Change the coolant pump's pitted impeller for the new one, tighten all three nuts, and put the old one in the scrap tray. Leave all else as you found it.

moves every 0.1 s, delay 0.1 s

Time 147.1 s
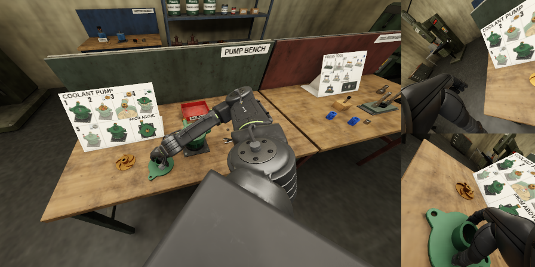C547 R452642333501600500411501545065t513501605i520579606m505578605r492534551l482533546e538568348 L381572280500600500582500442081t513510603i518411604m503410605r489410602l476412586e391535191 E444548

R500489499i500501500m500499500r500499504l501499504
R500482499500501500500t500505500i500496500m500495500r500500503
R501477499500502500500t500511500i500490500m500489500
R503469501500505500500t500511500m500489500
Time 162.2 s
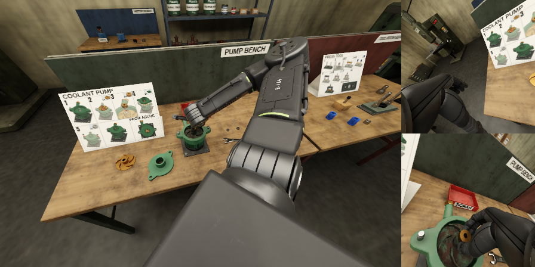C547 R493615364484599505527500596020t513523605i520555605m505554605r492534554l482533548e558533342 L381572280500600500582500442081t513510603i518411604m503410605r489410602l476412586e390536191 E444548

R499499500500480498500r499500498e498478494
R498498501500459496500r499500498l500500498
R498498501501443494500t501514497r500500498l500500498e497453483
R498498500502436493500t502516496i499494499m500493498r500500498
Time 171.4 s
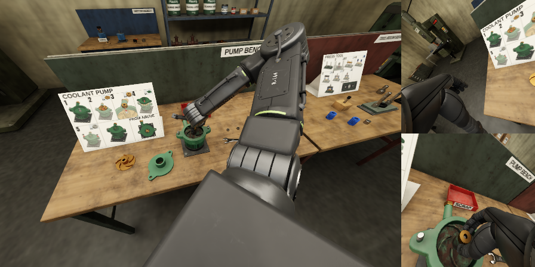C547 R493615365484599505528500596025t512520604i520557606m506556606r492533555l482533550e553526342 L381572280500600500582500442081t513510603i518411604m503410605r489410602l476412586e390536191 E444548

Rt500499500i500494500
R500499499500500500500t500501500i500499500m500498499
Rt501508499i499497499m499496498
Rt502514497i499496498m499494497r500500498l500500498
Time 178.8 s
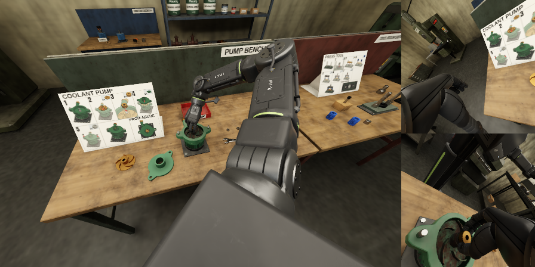C548 R492614363484599505472500404020t513521604i520554605m505554605r491535547l482535543e553534344 L381572280500600500582500442081t513510603i518411604m503410605r489410602l476412586e390536191 E444548

R499500498500502500500t500499500i500502500m500502500
R499500499500512499500t500499500i500503500m500503500
R499499499499532497500t500498500i500503500m500503500e515493492
R498498498497551496500t500493500i500508500m500509500r499499501l500500501
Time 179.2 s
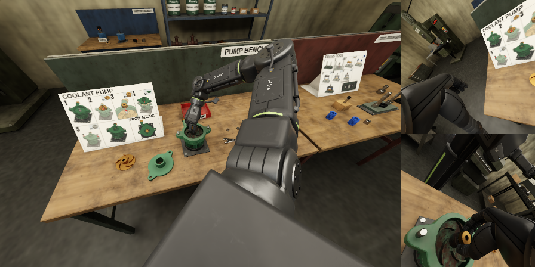C547 R492615363485599506466500406025t513518605i520556605m505556605r492535547l481534543e554534344 L381572280500600500582500442081t513510603i518411604m503410605r489410602l476412586e390536191 E444548

R499498498496562495500t500495500i500508500r499499505l501499504
R499498499495566496500t500497500
R500498500494567497500
R500499501493567498500t500501500r500500502l500499502
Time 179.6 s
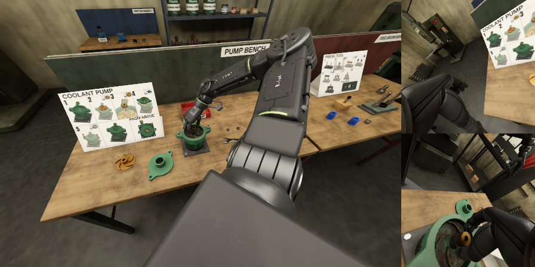C547 R491614363494599508419500442038t513513605i520563605m505564605r491534551l482533546e558527340 L381571280500600500582500442081t513510603i518411604m503410605r489410602l476412586e390536191 E444548

R501499501493567499500r500500502l500499502
R502499502493567501500
R502499501493567502500r500500502l500500502
R503499500494567503500r500500502
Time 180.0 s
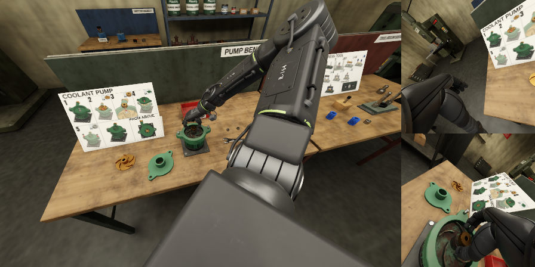C547 R491614364500600501401500517038t513514605i520564605m505564605r491534554l482532548e557516336 L381572280500600500582500442081t513510603i518411604m503410605r489410602l476412586e390536191 E444548

R503499499494566504500
R503500499495566505500e488500505
R504500498497566506500e490509510
R504500497498567507500e491519515
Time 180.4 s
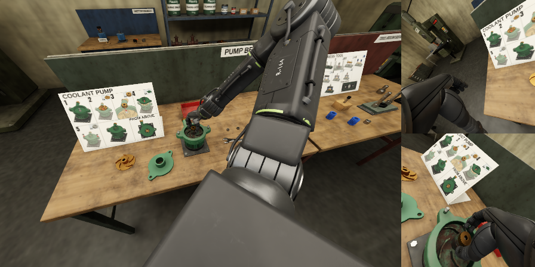C547 R492614365493600496442500582038t513514605i520564605m505564605r491534555l482532550e553512335 L381571280500600500582500442081t513510603i518411604m503410605r489410602l476412586e390536191 E444548

R504500496499567507500e491528519
R503500496500556506500t499505500i500496500m500496500e491529518
R502500496500535503500
Rt500505500i500496500m500496500
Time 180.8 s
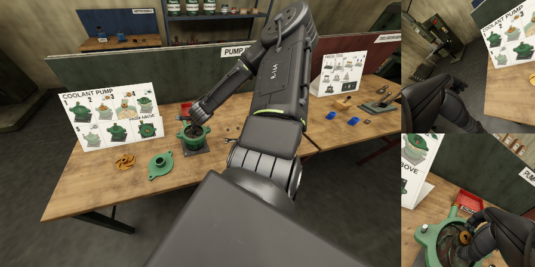C547 R493614365484599503515500599036t513515605i520564605m505564605r491534555l482532550e550519340 L381572280500600500582500442081t513510603i518411604m503410605r489410602l476412586e390536191 E444548

R500499498500503500500t500505500i500496500m500496500
Rt500504500i500496500m500496500
Rt500504500i500496500m500496500
Rt500499499i500496500m500496500
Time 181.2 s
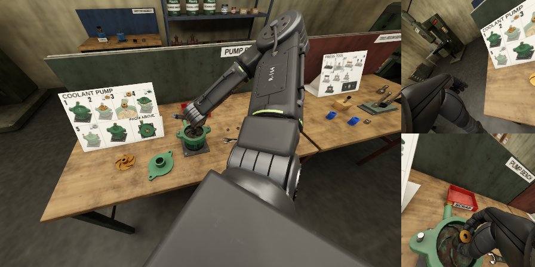C547 R493614365484599505528500596025t513520605i520558605m505558605r491534555l482532550e550521341 L381571280500600500582500442081t513510603i518411604m503410605r489410602l476412586e390536191 E444548

Rt500499499i500496500m500496500
Rt500499500i500501500m500496500
Rt500502500i500499500m501500500
R500499498500497500500t501508499i500497499m500498499r500500499l501501499
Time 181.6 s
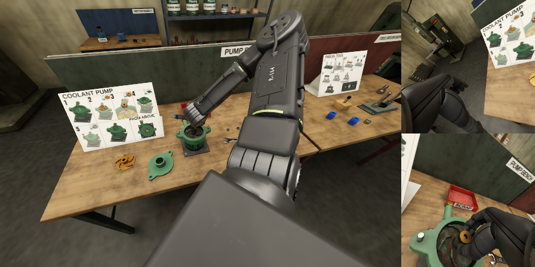C547 R493614365484599505527500596023t512519604i520555605m505554605r491534555l482532550e550521341 L381571280500600500582500442081t513510603i518411604m503410605r489410602l476412586e390536191 E444548

R499499499500480498500t501509498r500500497l501500498
R498499500500459496500t501507498e506480488
R498498500501443494500t500507498i499496499m500496498l500500498
R499498500502436493500t500509498m500495498r500500498l501500498
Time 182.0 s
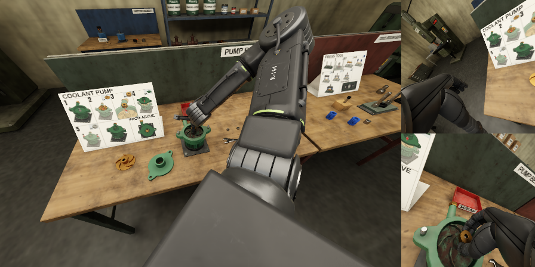C547 R492614365485599501508500600021t513521604i520554605m505555605r492534553l482533548e551518340 L381571280500600500582500442081t513510603i518411604m503410605r489410602l476412586e390536191 E444548

R499498499503434493500t500511498r500500498
R499499498504434493500t500513497i499497499m500494498r500500498l501500498
R499499498505434494500t500515496i499496499r500500498l500500498
R499499498506434496500r500500498
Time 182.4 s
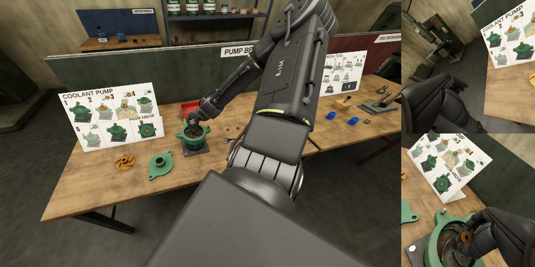C547 R491614365496600496430500571020t513521604i519553605m505554605r492534551l483533546e554512335 L381572280500600500582500442081t513510603i518411604m503410605r489410602l476412586e390536191 E444548

R500499498507433497500r500500498l500500498
R500499498508433499500r500501498l500501499e511523508
R500499497508434500500i500497499l500501499
R501499497507434501500
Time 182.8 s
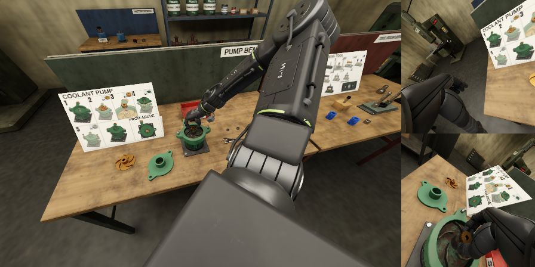C547 R491614364500600502401500510020t513521604i519553605m505554605r492534549l482533544e556516336 L381572280500600500582500442081t513510603i518411604m503410605r489410602l476412586e390536191 E444548

R501499497507434503500
R501499498506434504500
R501499498505434505500
R502499499504436506500t498515496r500501499l500501499
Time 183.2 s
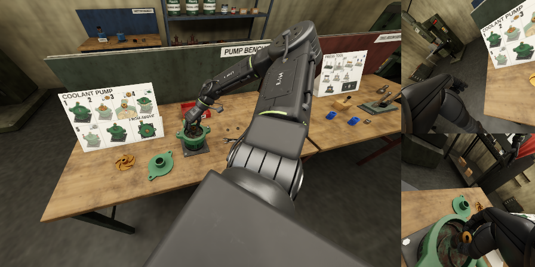C547 R492615363493599509422500437020t514521604i520553604m505553605r492535548l482534544e558527340 L381572280500600500582500442081t513510603i518411604m503410605r489410602l476412586e390536191 E444548

R501499499502453505500
R500499498501474503500t498512497m500496498
Rt500504499i500499500m500498499
R500499497500498501500t500499500i500501500m500500499r500499501l500499501
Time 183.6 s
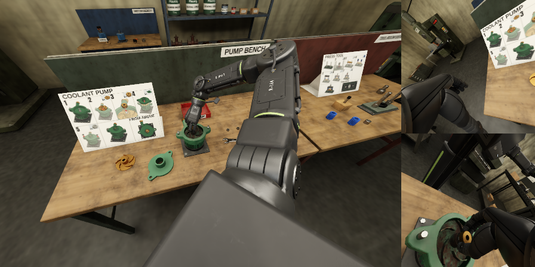C547 R492615363484599505471500404020t514521604i520553604m505554605r492535547l482535543e554535344 L381572280500600500582500442081t513510603i518411604m503410605r489410602l476412586e390536191 E444548

R499499498500501501500t500499500m500501500
R499499498500505500500t500498500i500502500m500502500
R498499499499522498500t500498500i500503500m500503500
R498499498498542496500t500495500i500506500m500506500e518490490
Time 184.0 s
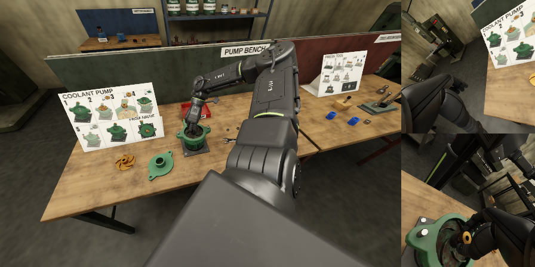C547 R492615363484599505471500404024t514519604i520555605m505555605r492534548l482534544e554535344 L381572280500600500582500442081t513510603i518411604m503410605r489410602l476412586e390536191 E444548

R497498498497557496500t499494500i500508501m500508501r500499502l500500501
R498498498495564496500t499497500r500499505l501499504
R499498499494567496500i500504500m500504500
R500499500493568497500i500502500m500502500
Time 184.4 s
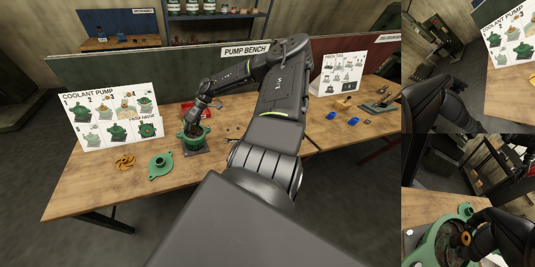C547 R491615363493599509425500434036t513514604i520562605m505563605r492533550l482533545e559529340 L381572280500600500582500442081t513510603i518411604m503410605r489410602l476412586e390536191 E444548

R500499501493567499500r500500502
R501499501493567500500l500500501
R502498501493567501500r500500502l500500501
R503499501493567502500l500500502
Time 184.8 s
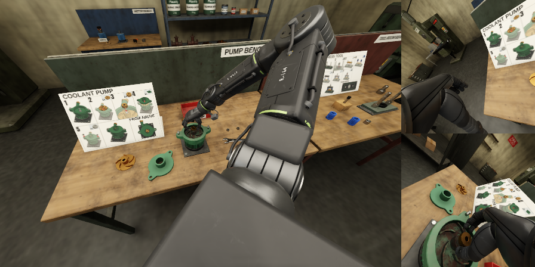C547 R491615364500600502400500507038t513514604i520564605m505564605r492533554l482533548e558518336 L381572280500600500582500442081t513510603i518411604m503410605r489410602l476412586e390536191 E444548

R503499501494567504500
R503499500495567505500e482492502
R504500498496567506500l500500501
R504500497497566506500e485509511
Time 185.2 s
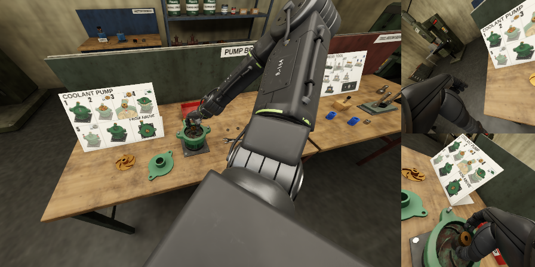C547 R491614365493600496443500582038t513514604i520564605m505565605r492533555l482533550e551511335 L381572280500600500582500442081t513510603i518411604m503410605r489410602l476412586e390536191 E444548

R504500496498566507500e486517515
R504500496500564506500t500502500i500498500m500498500e485524519
R503501496500546504500t500505500i500495500m500495500e489522515
R501501497500525502500i500495500
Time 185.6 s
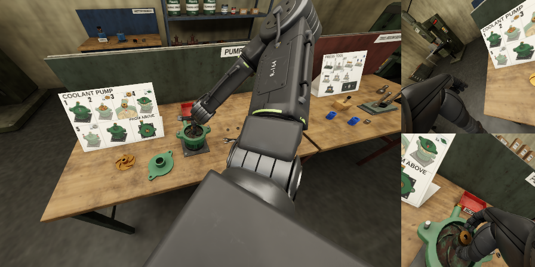C547 R493614365484599501507500600037t513514604i520564605m505564605r492533555l482533550e548515339 L381572280500600500582500442081t513510603i518411604m503410605r489410602l476412586e390536191 E444548

R500500498500508501500t500504500i500495500m500495500
Rt500504500i500495500m500495500
R500499498500499500500t500504500i500495500m500495500
Rt499504500i500495500m500495500
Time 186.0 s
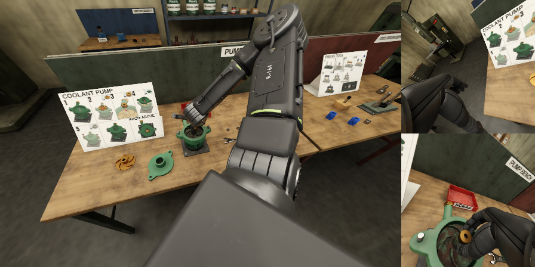C547 R493614365483598505528500596026t513519604i520558605m505558605r492533555l482533550e547518341 L381571280500600500582500442081t513510603i518411604m503410605r489410602l476412586e390536191 E444548

R500499499t499502500i500499500m500495500
Rt500502499i500498499m500499499
Rt501508498i499495498m500497498r500501499l500500499
Rt501511497i499494498m500496497r500500497l501500498
R500499499500490499500i499495499
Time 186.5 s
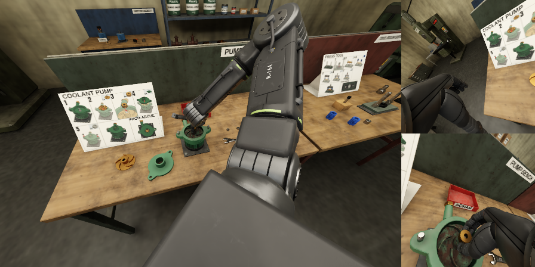C547 R493614365483599504527500596021t513521604i520555605m505555605r492534555l482533550e547518341 L381571280500600500582500442081t513510603i518411604m503410605r489410602l476412586e390536191 E444548

R500499500500469497500m500496499l501500498e506487491
R499498501501450495500t501511498i499495499r500500498l500500498
R499498500502439493500i499494499m500495499r500500498l500500498e509479485
R498498500503435493500t501514496r500500498l500500498
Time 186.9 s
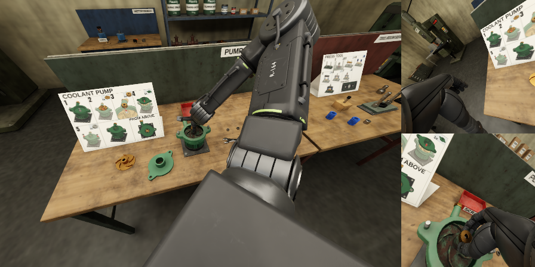C547 R492614365488599498481499598020t513521604i519554605m505554605r492533551l483533547e550514338 L381571280500600500582500442081t513510603i518411604m503410605r489410602l476412586e390536191 E444548

R498498499503434493500t501515496i500494498m500494498r500500498l500500498
R498498498505433494500r500500498
R499498498506433495500r500501498l500501498
R499498497507433496500
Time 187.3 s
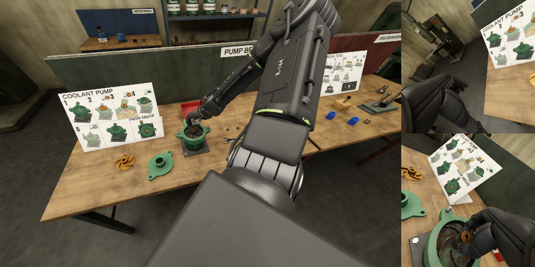C547 R491614365497600497423499564020t513521604i520553605m505553605r492533549l482533545e553512335 L381572280500600500582500442081t513510603i518411604m503410605r489410602l476412586e390536191 E444548

R499498497507434497500
R500499497507434499500e513529509
R500499497507434501500t501516496r499501499l500501499
R501499497507434503500
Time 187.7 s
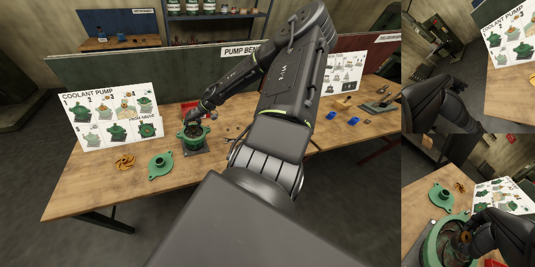C547 R491614364500600504400500491020t513521605i520553605m505553605r492534548l482534544e557517336 L381572280500600500582500442081t513510603i518411604m503410605r489410602l476412586e390536191 E444548

R501498497507434504500
R501499497506434505500
R502499497505434506500e487538517
R502499498503444505500i499496499m500496498r500501499
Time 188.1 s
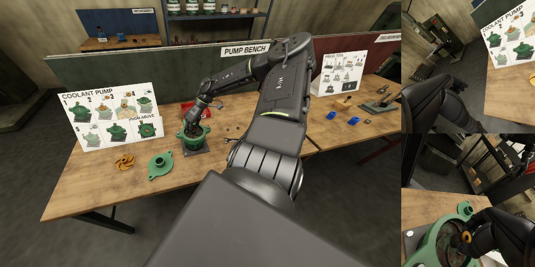C548 R492614363490599509436500423020t514521605i520553605m505553605r491535547l482535543e559530340 L381571280500600500582500442081t513510603i518411604m503410605r489410602l476412586e390536191 E444548

R501499498501463504500
Rt500509498i499497500m500497499
R500498497500495501500t500501500i500499500m500499500r500499501
Rt500499500i500500499m500501500
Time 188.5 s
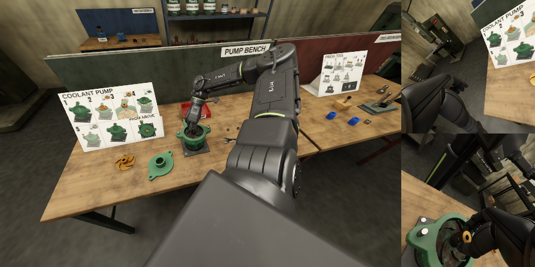C547 R492614363484599505473500404020t514521605i520554605m505554605r492536547l482535543e554536344 L381572280500600500582500442081t513510603i518411604m503410605r489410602l476412586e390536191 E444548

R500499498500502500500t500498500i500501500m500501500
R500499498500512499500t500498500i500502500m500502500
R499499499499532497500t500498500i500503500m500503500
R498498498497551496500t500494500i500508500m500509500r500500502l500499502e521485487
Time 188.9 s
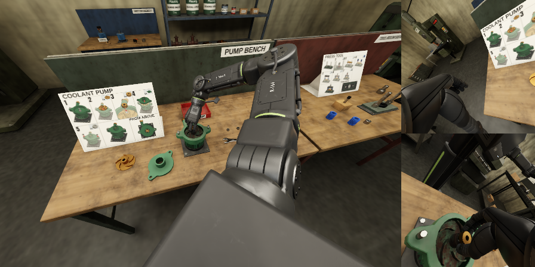C547 R492614363485599506466500406025t514518605i520555605m505555605r492535548l482535543e555537344 L381572280500600500582500442081t513510603i518411604m503410605r489410602l476412586e390536191 E444548

R498498498496562496500t499495500i500508501r500499503l500499505
R499498499494566496500t499497500l500499504
R500499500494567497500i500503500m500503500r500500505
R500499501493568498500r500500504l500500501
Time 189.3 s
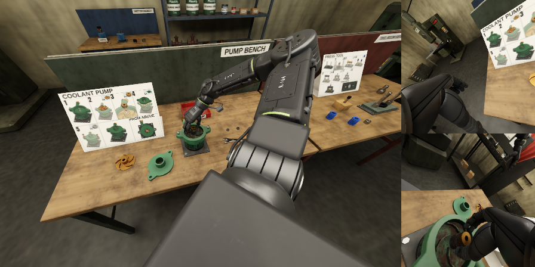C547 R491614364497600507409500458038t513513605i520563606m505564605r492534551l482533547e560525338 L381571280500600500582500442081t513510603i518411604m503410605r489410602l476412586e390536191 E444548

R501499501493568499500l500500501
R501499502493568500500i500501500r500500502l500500501
R502499501493567502500l500500501
R502499501494567503500l501500501
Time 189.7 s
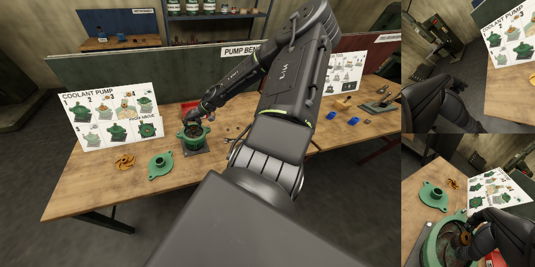C547 R491614364500600500404500527039t513513605i520564605m505565605r492534555l481533548e558516335 L381572280500600500582500442081t513510603i518411604m503410605r489410602l476412586e390536191 E444548

R503499500494567505500e475484500
R503500499495567505500
R504500498497567506500l500500501
R504500497498567506500e480508513
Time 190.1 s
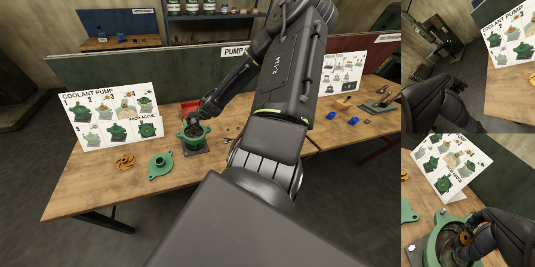C547 R492614365492600496451500587039t513513605i520565605m505565605r492534555l482533549e550510335 L381571280500600500582500442081t513510603i518411604m503410605r489410602l476412586e390536191 E444548

R504500496499567507500e481516516
R503500495500556506500t500506500i500495500m500495500l500499501e482518516
R502500496500535503500
R501500497500515501500t500506500i500495500m500495500
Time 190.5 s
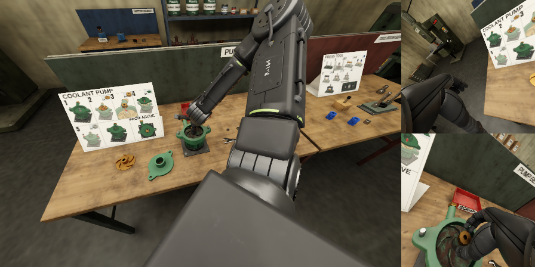C547 R493614365483599504521500598034t513516605i520562605m505563605r492534555l482533550e545513339 L381572280500600500582500442081t513510603i518411604m503410605r489410602l476412586e390536191 E444548

Rt500506499i500495500m500495500
R501500498500499500500t500506499i500495500m500495500
Rt500501500i500495500m500495500
Ri500495500m500495500
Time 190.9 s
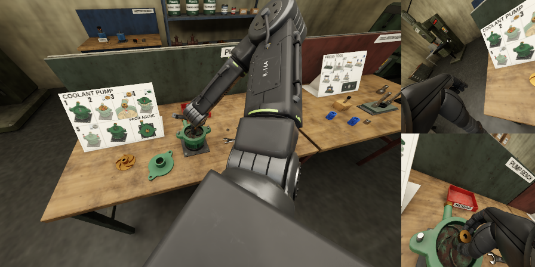C547 R493614365483599505527500596023t513521605i520556605m505556605r492534555l482532550e543515340 L381572280500600500582500442081t513510603i518411604m503410605r489410602l476412586e390536191 E444548

Ri500499500m500495500
Rt500503499i500498499m500499499
Rt500510498i499496499m500498499r500500499l500501499
Rt501515496i499494498m500496497r500500497l501500498
Rt501512497m500495498
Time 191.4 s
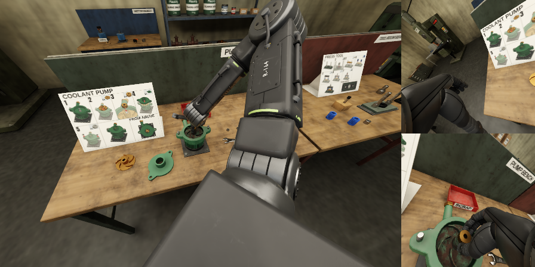C547 R493614365483599504527500596021t513521605i520555605m505554605r492534555l482533550e544515340 L381572280500600500582500442081t513510603i518411604m503410605r489410602l476412586e390536191 E444548

R500499499500490499500t501512497i499494498l501500498
R499499500500470497500i499493498r500500498l501500498e508490492
R498499500500451495500t501512497m500494498r500500498
R498498500501439493500t501513496r500500498l500500498e513484486
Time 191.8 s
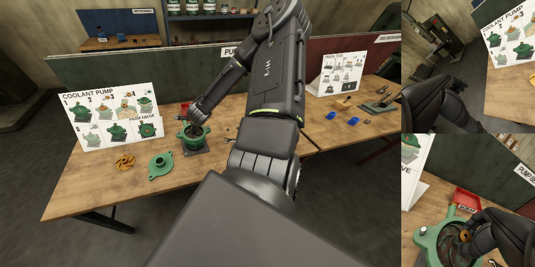C547 R493614365485599501508500600020t513522604i520554605m505554605r492534552l483533547e545514339 L381572280500600500582500442081t513510603i518411604m503410605r489410602l476412586e390536191 E444548

R498498499503435493500t502515496i499493498r500500498l500500498
R498498499504433493500t502516495m500493497r500500498
R498498498505433494500r500500498l500500498
R498499497506434495500t503517496m500494498r500501498
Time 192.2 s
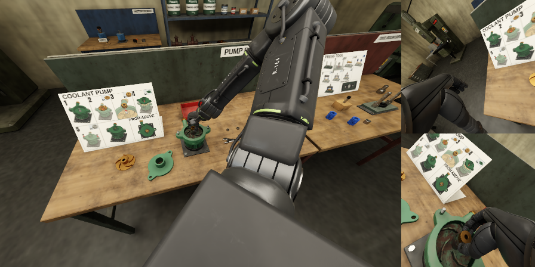C547 R491614365495600496437500578020t512521604i520553605m505553605r492533550l482533545e550510335 L381572280500600500582500442081t513510603i518411604m503410605r489410602l476412586e390536191 E444548

R498499496507434496500l500501499
R499498496507434498500e520528506
R500498496507434499500e520534508
R500499496507434501500r499501499l500501499e513539512
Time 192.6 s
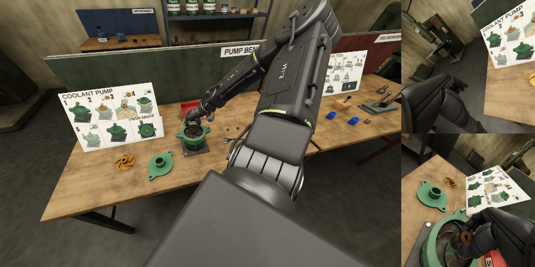C547 R491614364500600502401500510020t512521605i520553605m505553605r492534548l482534544e557515335 L381572280500600500582500442081t513510603i518411604m503410605r489410602l476412586e390536191 E444548

R501499495507434502500e507542514
R501499496506434503500
R501499496505434505500
R502499497504435506500e490544516
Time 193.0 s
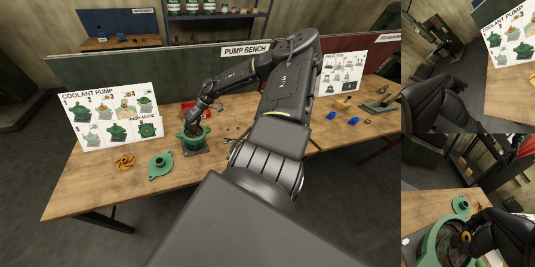C548 R491614363494599509422500437020t513521605i520553605m505552605r491535547l482535543e561528339 L381571280500600500582500442081t513510603i518411604m503410605r489410602l476412586e390536191 E444548

R503499498503444506500
R502499498502463504500
Rt500510497i499496499m500497498r500501500
R501499497500495501500t500501500i500499500m500499500r500501500
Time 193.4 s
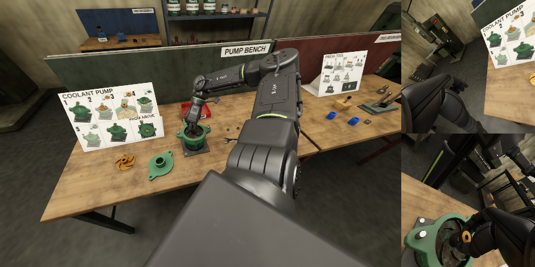C547 R492614363484599505471501404019t514521605i520554605m505553605r491535547l482535543e557539344 L381572280500600500582500442081t513510603i518411604m503410605r489410602l476412586e390536191 E444548

Rt500499500i500501500m500501500r500499500
R501499498500502500500t500498500r500499500
R500499498500510499500t500498500i500502500m500502500
R499499498499528497500t500498500i500503500m500502500e513494493
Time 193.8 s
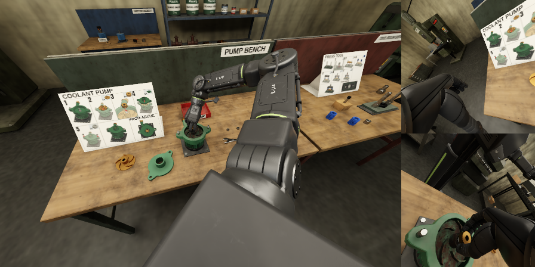C547 R492614363484599505472500404024t514518605i520554605m505554605r491535547l482535543e556539344 L381571280500600500582500442081t513510603i518411604m503410605r489410602l476412586e390536191 E444548

R498498498497547496500t500494499i500508500m500509499r500500502l500500501e515480489
R498498498496559496500i500508500m500510499r500499503l500499503
R499498499495565496500t499497499m500508500r500499506
R500498501494567496500t499500500i500503500l501499504
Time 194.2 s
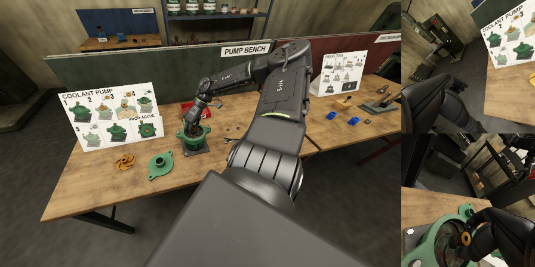C547 R491614363493599508421500438038t513513604i520563605m505564605r491534551l482534545e561530340 L381571280500600500582500442081t513510603i518411604m503410605r489410602l476412586e390536191 E444548

R500498502493568497500l501499503
R501498502493568499500r500500502l501499503
R501498501493567501500r500500502
R502499500493567502500
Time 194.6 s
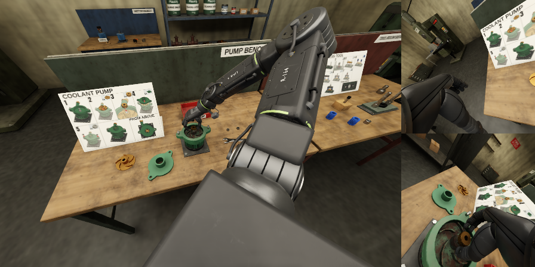C547 R491614364500600503400500503038t513514604i520564605m505565605r492534554l482533549e559520336 L381572280500600500582500442081t513510603i518411604m503410605r489410602l476412586e390536191 E444548

R502499500494567503500l500500501
R503500500494567504500
R503500499495567505500e473489503
R504501498496567506500
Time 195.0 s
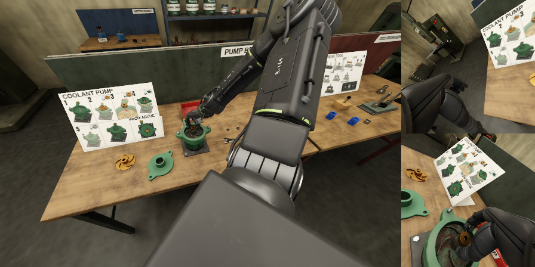C547 R492614365494600496439500579038t513514604i520564605m505565605r492534555l482532550e550509335 L381572280500600500582500442081t513510603i518411604m503410605r489410602l476412586e390536191 E444548

R504500497498567506500e476505511
R504500496499566507500e477513515
R503500496500560506500t500504500i500497500m500496500e484520517
R502500496500540504500t500505500i500496500m500495500e493518513
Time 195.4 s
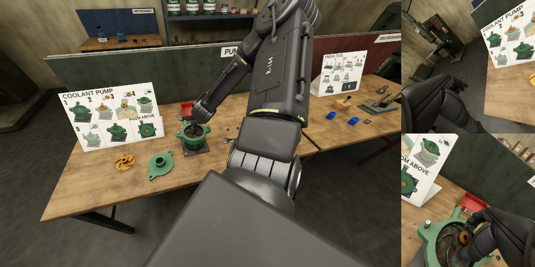C547 R493614365485599501503499600038t513514604i520564605m505565605r492534555l482532550e545511337 L381571280500600500582500442081t513510603i518411604m503410605r489410602l476412586e390536191 E444548

R501500497500519502500t500505500i500496500m500495500e498513508
Rt500504500i500496500m500495500
R500500498500499500500t500504500i500496500m500495500
Rt500504500i500496500m500495500
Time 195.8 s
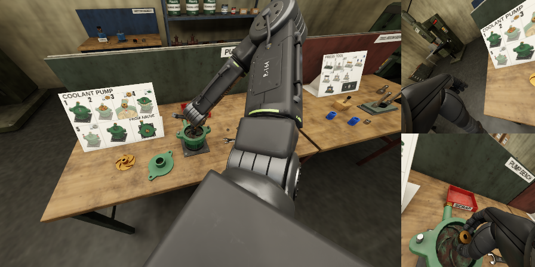C547 R493614365483598505528500596027t513519605i520559605m505558605r492534555l482532550e544515340 L381572280500600500582500442081t513510603i518411604m503410605r489410602l476412586e390536191 E444548

Rt500499500i500496500m500495500
Ri500496500m500495500
Ri500496500m500500499
Rt500502500i499500500m500499499
